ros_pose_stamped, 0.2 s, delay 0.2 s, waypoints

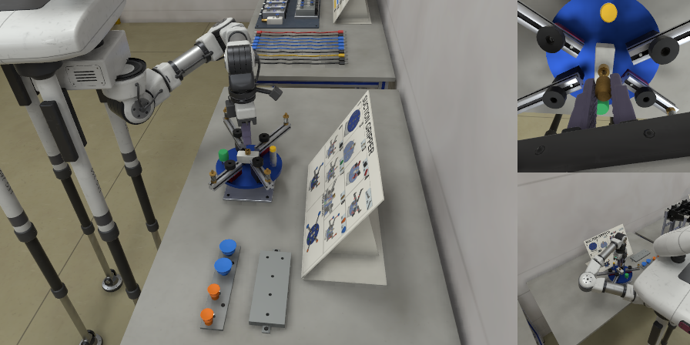R 574 -123 171, 0 0 -100, 19 -98 0, 17. Base. Camera 661 -1060 820, -5 77 -63, 100 2 -5
pose: {position: {x: 0.5741, y: -0.1226, z: 0.1715}, orientation: {x: -0.996, y: -0.094, z: 0.000, w: 0.001}}
gripper: {position: 0.0167}
base: {forward: 0.0000, left: 0.0000, turn_left: 0.000}

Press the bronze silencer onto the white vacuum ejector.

pose: {position: {x: 0.5761, y: -0.1225, z: 0.1695}, orientation: {x: -0.996, y: -0.094, z: 0.000, w: 0.000}}
gripper: {position: 0.0000}
base: {forward: 0.0003, left: 0.0004, turn_left: 0.000}
